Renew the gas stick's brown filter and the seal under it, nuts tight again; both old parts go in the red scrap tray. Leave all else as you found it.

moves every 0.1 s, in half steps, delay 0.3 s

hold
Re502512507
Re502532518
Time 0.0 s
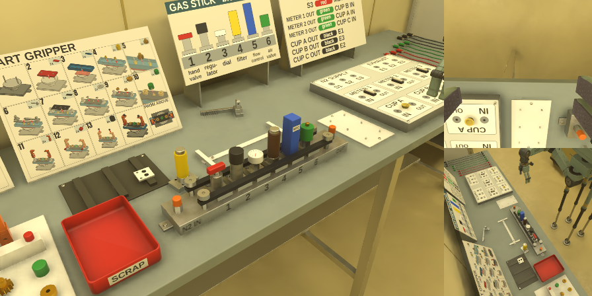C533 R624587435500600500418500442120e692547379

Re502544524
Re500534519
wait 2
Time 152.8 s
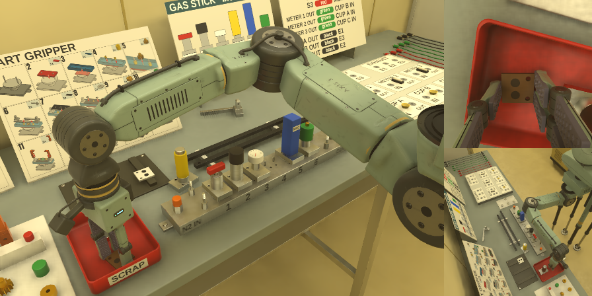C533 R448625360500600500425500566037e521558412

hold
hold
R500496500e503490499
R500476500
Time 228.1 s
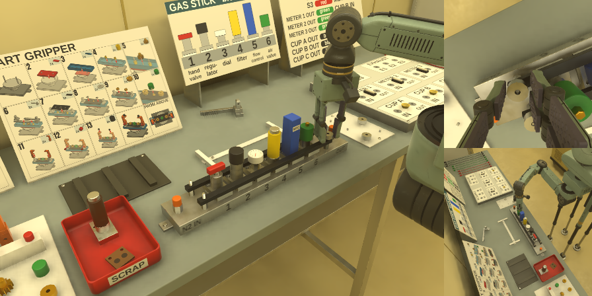C533 R559612436500600500404500472028e641566401

R498500499500384500500e501494498
R500500500500384500500e499506502
R500500500500384500500e501496498
R500500500500384500500e500500500
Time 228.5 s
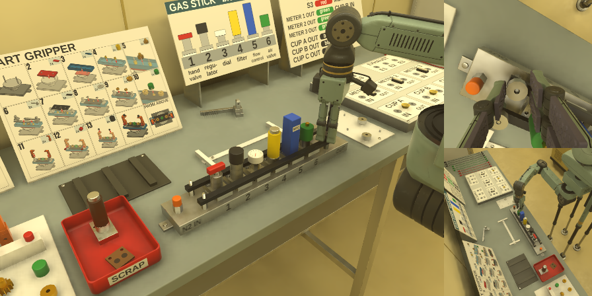C533 R559612436500600500463500407028e641566401

R500500500500382500500e499504502
R500500500500384500500e500500500
R500500500500382500500e499504502
R500500500500382500500e503500499
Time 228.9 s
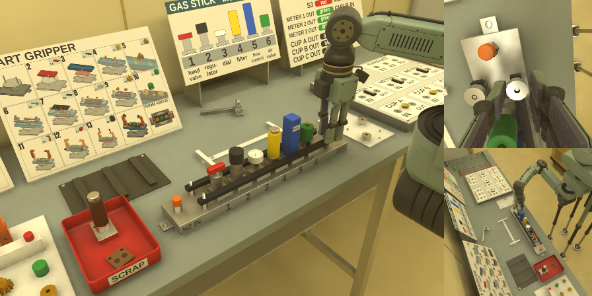C533 R559612436500600500549500413028e641566401

R500500500500382500500e499504502
R500500500500382500500e501490496
R500500500500400500487e503496497
R502500501500480500500
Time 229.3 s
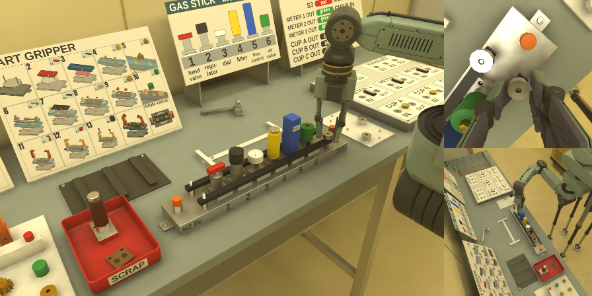C533 R559612436500600500599500484028e640566401

R500500500500570500500e501474490
R500500500500610500500e499456485
R499500497500616500500e500454483
R499500497500618500500
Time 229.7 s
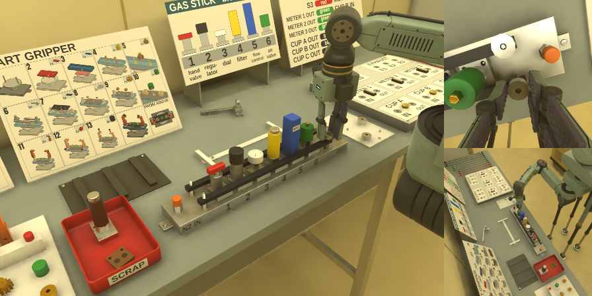C533 R559612437500600500598500521024e641566401

R499500497500620500500e496452482
R499500497500620500490e499480491
R499500497500620500500
R499500497499616502500e503502499
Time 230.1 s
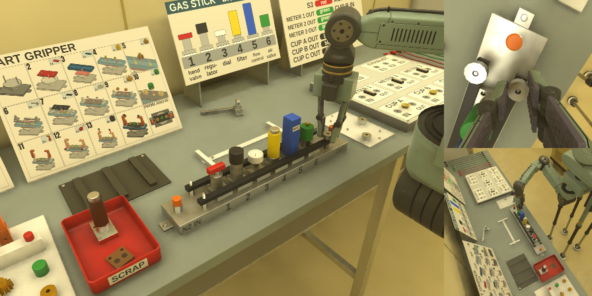C533 R559612437500600500579500438022e640556398

R499500497499616502500e502506501
R499500497500618500500e501508504
R499500497500620500500
R499500497500616500500e500500500
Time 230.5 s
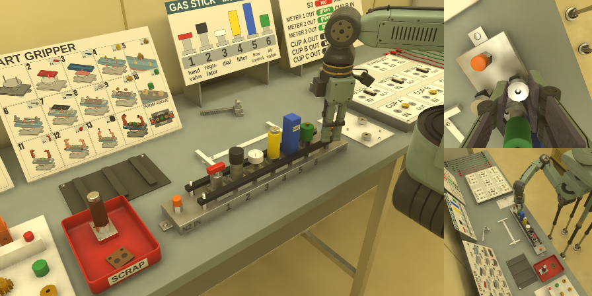C533 R559612437500600500501500400022e640553396

R499500497500616500500e502504501
R499500497500616500500e502504501
R499500497500618500500e501496498
R499498497500616500500e503500499
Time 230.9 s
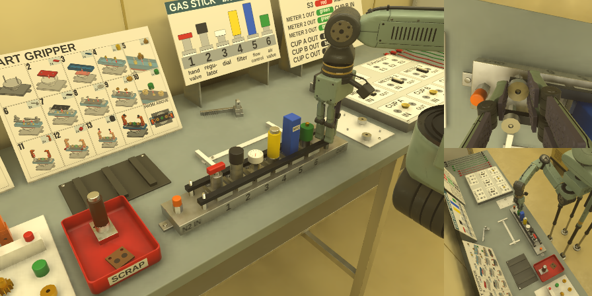C533 R559612437500600500422500437022e640553397

R499498497500618500500e501506503
R499498497500614500500e502502501
R501498498500616500500e503502499
R501498498500616500500e501498498
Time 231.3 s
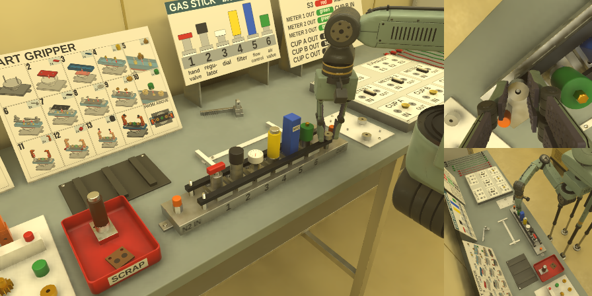C533 R559612436500600500402500522022e640553397

R501498498500610500500
R501498498500568500500
R501498498500522500500
hold
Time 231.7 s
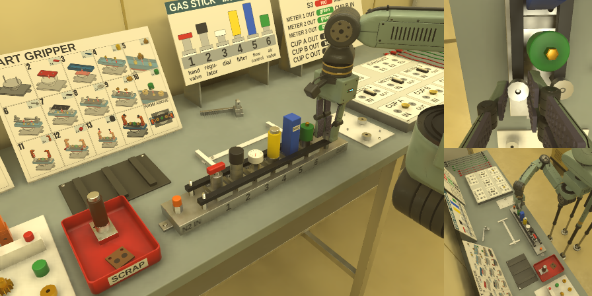C533 R559612437500600500455500589022e640553397

hold
R501498498500450500510
R501498498500400500506e505540515
R501498498500384500500
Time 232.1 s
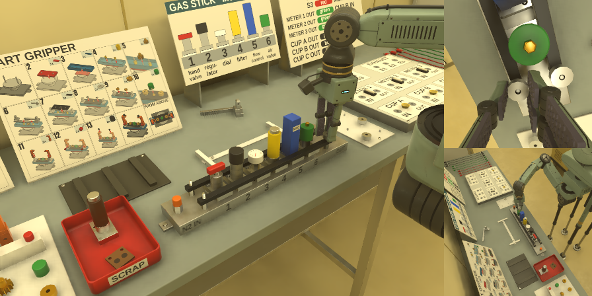C533 R559612437500600500474500596022e639551396

R500500500500382500500e503544516
R499502502500380500500
R500502500500382500500e499540515
R500500500500380500500e499528510
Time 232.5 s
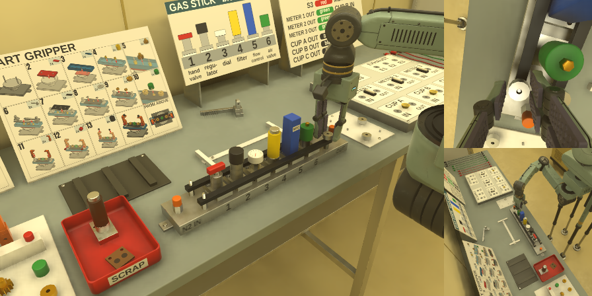C533 R559612436500600500417500556028e640558398

R500500500500382500500e499504502
R500500500500384500500e499504502
R500500500500384500500e498494499
R498500499500382500500e500498500
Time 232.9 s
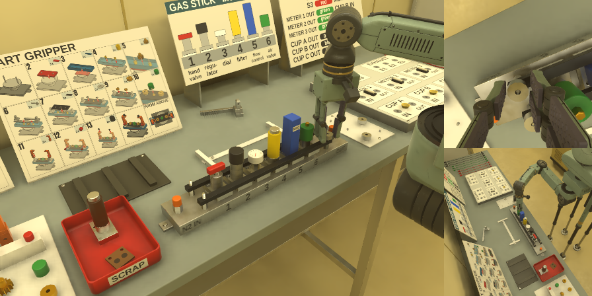C533 R559612436500600500404500470028e641566401

R500500500500380500500e501494498
R500500500500384500500e500498500
R500500500500386500500e499504502
R500500500500382500500e500500500
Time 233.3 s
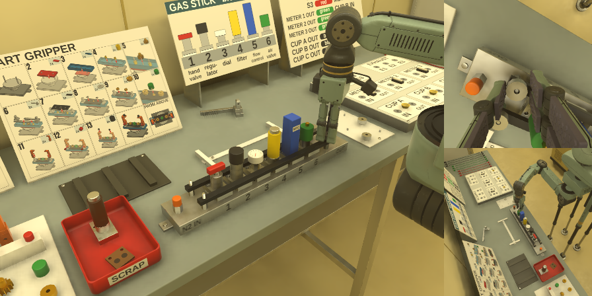C533 R559612436500600500464500407028e641566401

R500500500500384500500e499504502
R500500500500384500500e501494498
R500500500500380500500e499504502
R500500500500384500500e502504501
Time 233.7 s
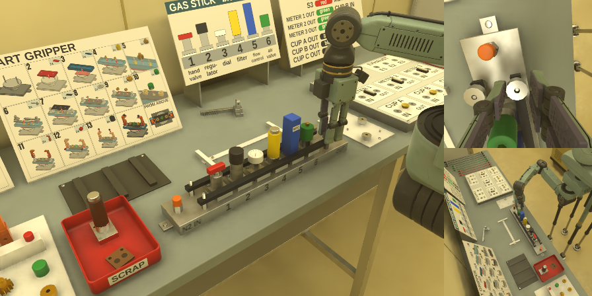C533 R559612436500600500549500413028e641566401

R500500500500382500500e500500500
R500500500500384500500e502506501
R500500500500398500487e504492495
R500500500500482500500e502468488
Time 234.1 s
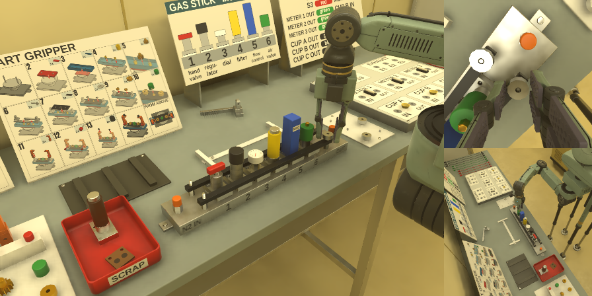C533 R559612436500600500599500483028e640566401

R500500500500570500500e502456484
R500500500499608502500
R500500500500618500500e497456484
R500498500500618500500e493450483
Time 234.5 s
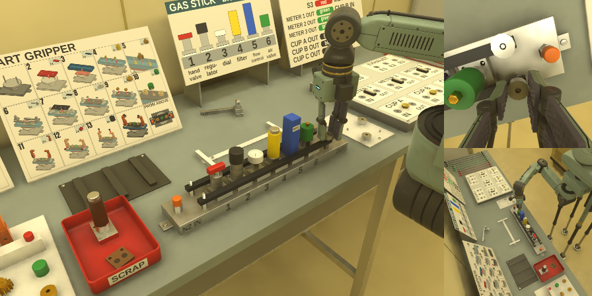C533 R559612436500600500598500521023e641563400

R500498500500618500490e499480491
R501498498500618500500
R501498498500618500500e500502500
R501498498500616500500e499502502
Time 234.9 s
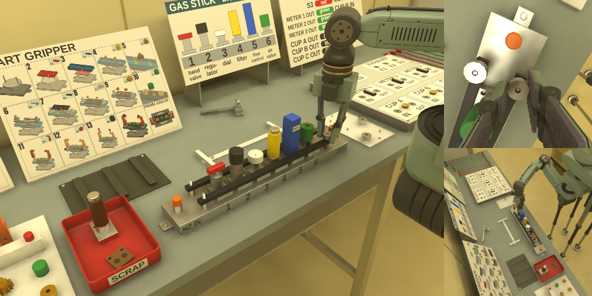C533 R559612436500600500578500438022e640554397

R501498498500616500500e501506503
R501498498500618500500
R501498498500618500500e500502500
R501498496500618500500
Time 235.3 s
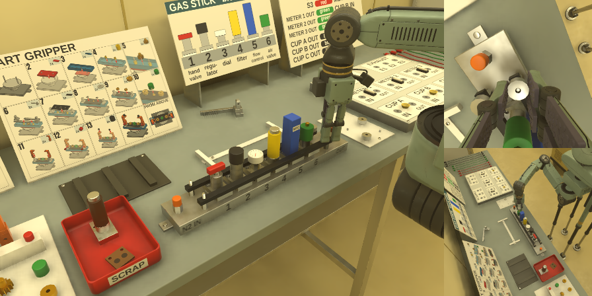C533 R559612437500600500501500400022e640553397

R501498496500618500500e502504501
R501498496500616500500
R501498496498618499500e499502502
R499498496498614499500
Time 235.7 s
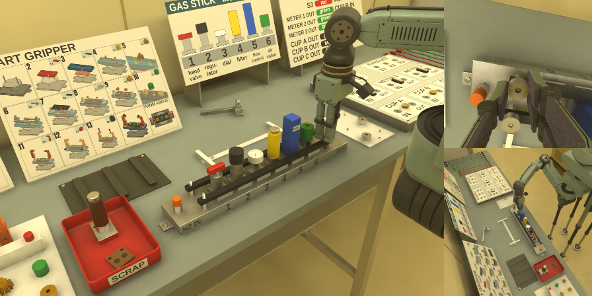C533 R559612437500600501422500437022e640553396

R499498496500614500500e499502502
R499498496500616500500e502512505
R499498496499618502500e499506502
R499498497499616502500e500502500
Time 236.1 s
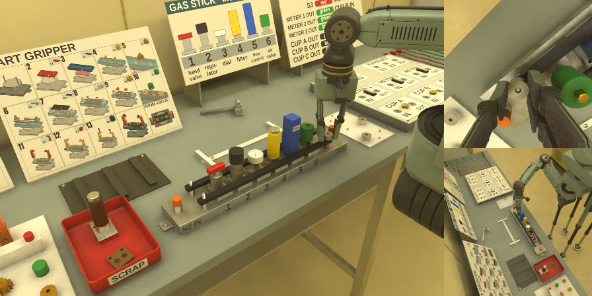C533 R559612437500600501402500521022e640552396

R499498497499602502510e501508503
R499498497499518502506
R499498497499430502500
R498500499500390500500
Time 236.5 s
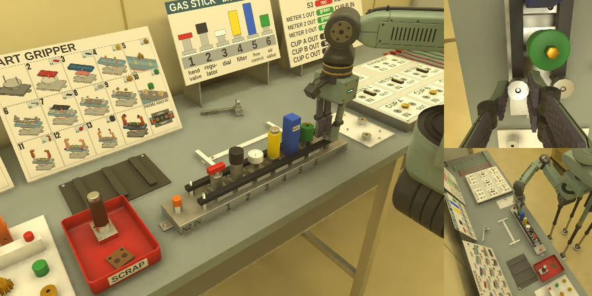C533 R559612437501600500454500589022e640553397

R500500500500382500500e498542516
R500500500500382500500
R500500500500380500500e499528510
R499502502500382500500e497498501
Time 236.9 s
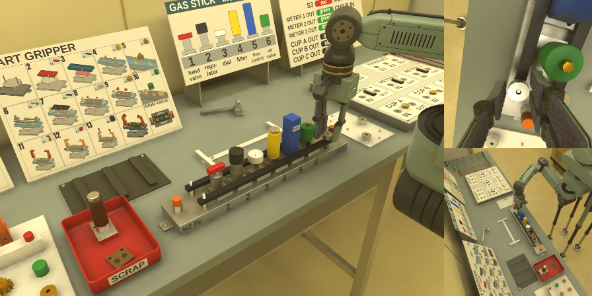C533 R559612436500600500418500557028e641561399

R500500500501384498500e499502502
R500500500500384500500e501494498
R500500500500382500500e500500500
R500500500500382500500e501494498
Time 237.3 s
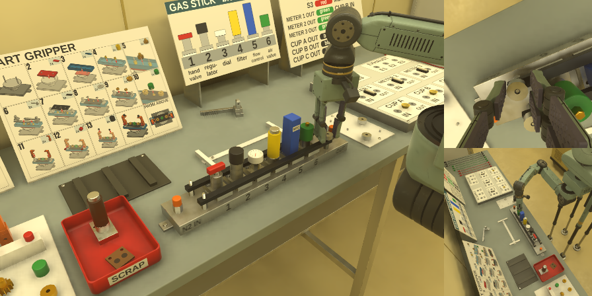C533 R559612436500600500404500471028e641566401

R500500500500382500500e500500500
R500500500500382500500e500500500
R500500500500382500500e500498500
R500500500500382500500e499504502
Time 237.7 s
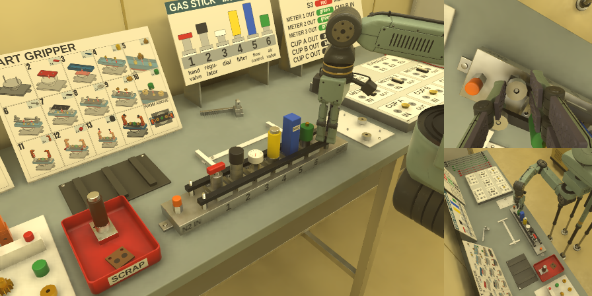C533 R559612436500600500462500407028e641566401

R500500500500380500500e501496498
R500500500500382500500e499504502
R500498500500382500500e499502502
R500500500500384500500e500500500
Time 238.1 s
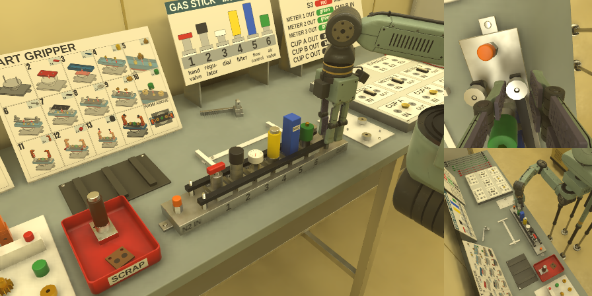C533 R559612436500600500549500413028e641566401

R500500500500386500500e502506501
R500500500500382500500e501496498
R500500500500390500500e499504502
R500500500500432500500
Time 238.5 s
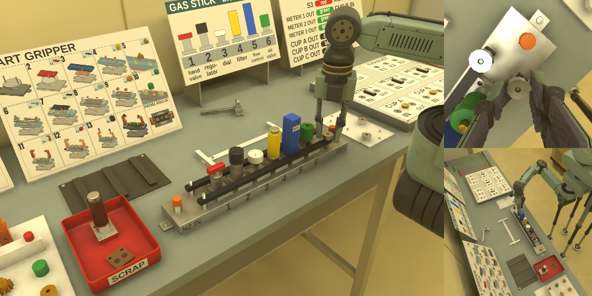C533 R559612436500600500599500483028e640566401

hold
R500500500500496500500
hold
hold
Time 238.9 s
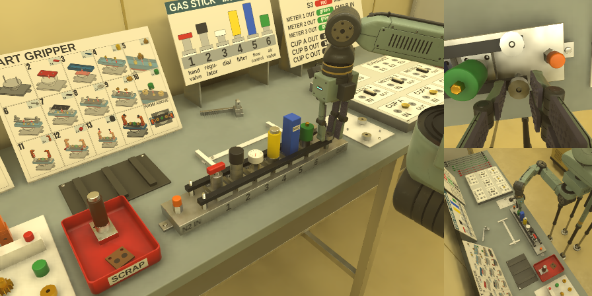C533 R559612436500600500589500545028e640568402

R500500500500548500487e503480492
R500500500500594500500e503462486
R500500500500606500500
R500500500500606500500e501462485
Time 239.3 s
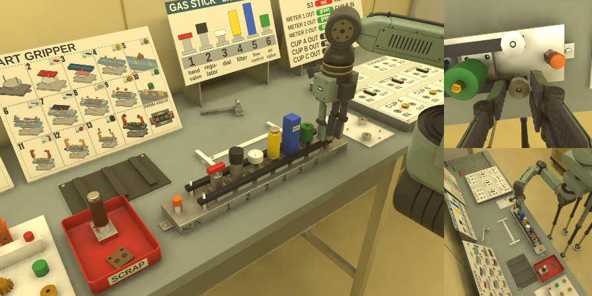C533 R559612436500600500591500541028e640568402

R500500500500608500500
R502500501500610500500e498456482
R503500499500612500490
R503500499500610500500e500490494
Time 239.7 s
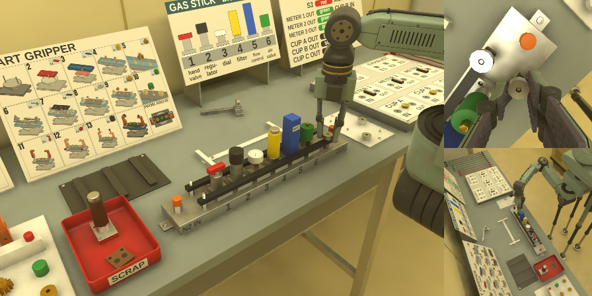C533 R559612436500600500593500463023e640560399

R501500498500610500500e500500500
R501500498498608499500e499502502
R501500496498610499500
R501500496498608499500e500502500
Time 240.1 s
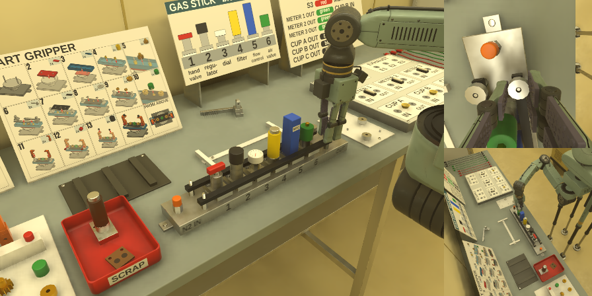C533 R558612437499600500534500406022e640554397

R501500496498608499500
R501500496498608499500e501506503
R501500496498610499500
R499500496498610499500e503508503
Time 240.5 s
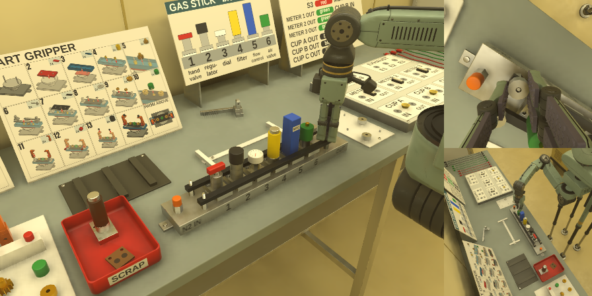C533 R559612437500600500453500412022e640553396

R499500496500608500500
R499500496500610500500e501508503
R499500496499610502500
R499500496497610501500e501510504
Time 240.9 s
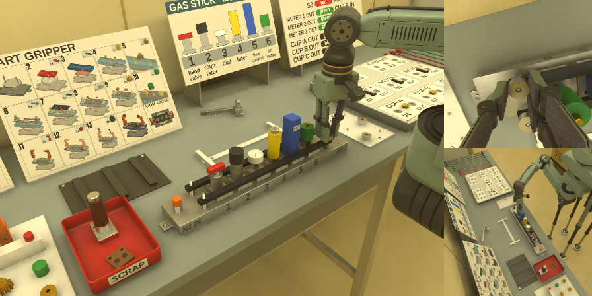C533 R559612437500600500403500475022e640553397

R497500497497608501500
R497500497500606500500e500498500
R497498497500598500500e499504502
R497498497499576502510
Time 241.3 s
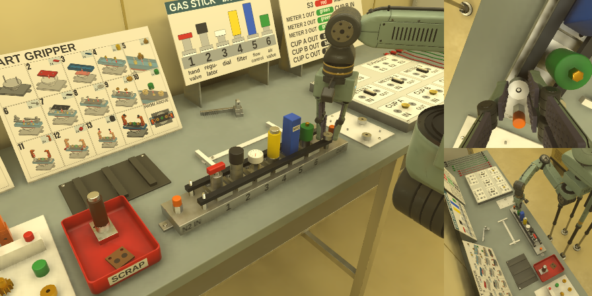C533 R559612437500600500417500556022e640553397

R498498499499504502506
R498498499500430500500
R500502500500396500500e503540516
R500502500500388500500
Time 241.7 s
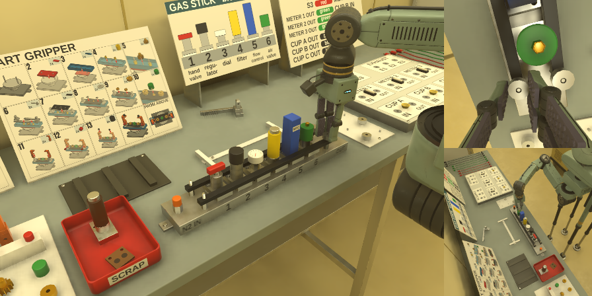C533 R559612436500600500464500593024e640553396

R500500500500390500500
R500500500500392500500e500536513
R500500500500390500500
R498500499501392498500e499504504
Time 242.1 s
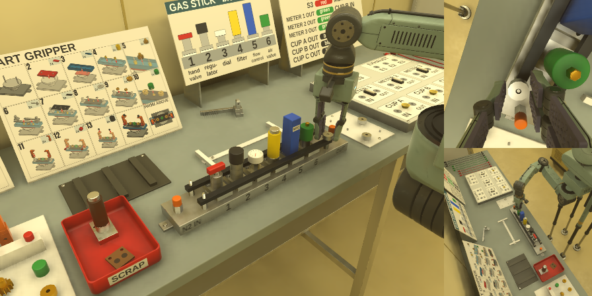C533 R559612436500600500409500542028e641561399

R498500499501390498500e497498503
R500500500501388498500e498492499
R500500500500388500500e501496498
R502500501500392500500e499512504
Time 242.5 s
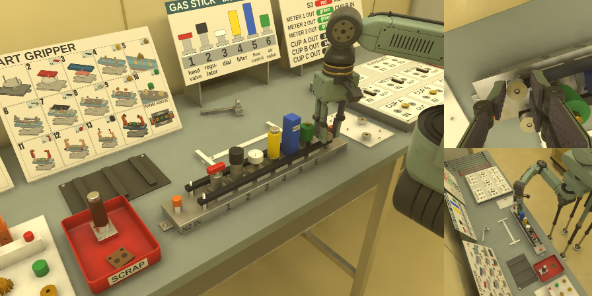C533 R559612436500600500407500462028e641567401

R500500500500392500500e500500500
R500500500500392500500e501496498
R500500500500390500500e499490497
R500500500500392500500e501496498
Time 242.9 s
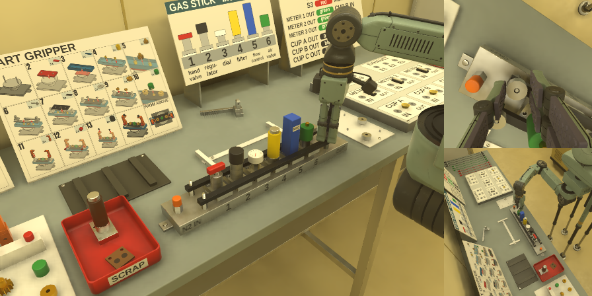C533 R559612436500600500467500406028e641567401

R500500500500390500500e499510504
R500500500500390500500e500498500
R500500500500390500500e500498500
R500500500500392500500e498494499
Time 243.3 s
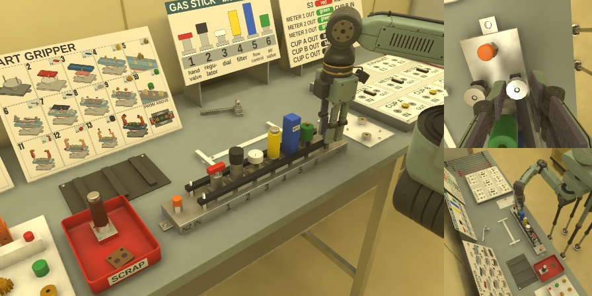C533 R559612436500600500548500412028e641566401

R500500500500392500500e501496498
R500500500500392500500e498514506
R500500500500390500500e500500500
R500500500500406500487e501492496
